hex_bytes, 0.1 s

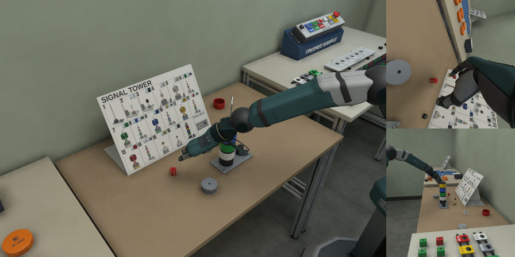R 1 707 780, -24 82 51, -90 1 -44, 47, tips 15 4 124, 15 89 126, 7 44 74. Base. Camera 827, 0 61 80, 100 -1 0

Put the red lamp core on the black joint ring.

80A88D89180080080082D800800800800800800800800800800800800
